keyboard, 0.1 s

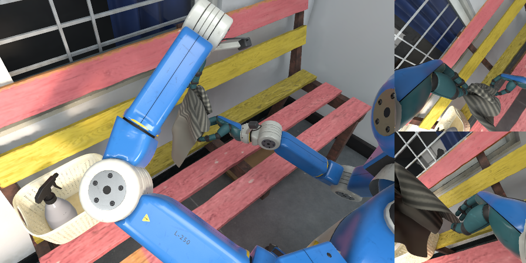R 24 658 638, -91 26 -33, -35 0 94, 19, tips 15 30 125, 21 65 125, 4 63 125. L -5 413 585, 0 100 0, 39 0 -92, 0, tips 14 -39 125, 22 -50 126, 4 -49 124. Base. Camera 866, 1 71 70, 100 -2 0

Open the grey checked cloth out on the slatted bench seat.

R> x8 thumb 0 1 0 index 0 -1 0 middle 0 -2 0
